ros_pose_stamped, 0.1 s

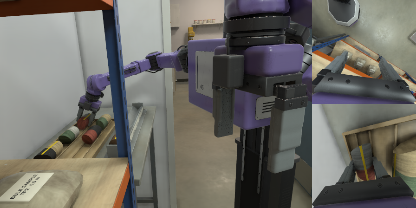R 537 -496 41, 39 -16 -91, -83 37 -42, 51. L 330 400 270, 0 0 -100, 0 100 0, 94. Base. Camera 527 618 403, -30 -91 -27, -94 33 -5
right_pose: {position: {x: 0.5367, y: -0.4960, z: 0.0409}, orientation: {x: -0.533, y: 0.819, z: -0.177, w: 0.120}}
right_gripper: {position: 0.0508}
left_pose: {position: {x: 0.3303, y: 0.3997, z: 0.2700}, orientation: {x: 0.000, y: -1.000, z: -0.001, w: 0.000}}
left_gripper: {position: 0.0940}
base: {forward: 0.0000, left: 0.0000, turn_left: 0.000}

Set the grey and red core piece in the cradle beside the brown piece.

right_pose: {position: {x: 0.5363, y: -0.4953, z: 0.0718}, orientation: {x: -0.537, y: 0.817, z: -0.172, w: 0.117}}
right_gripper: {position: 0.0409}
left_pose: {position: {x: 0.3292, y: 0.4006, z: 0.2701}, orientation: {x: 0.000, y: -1.000, z: 0.000, w: 0.000}}
base: {forward: -0.0001, left: 0.0000, turn_left: 0.000}
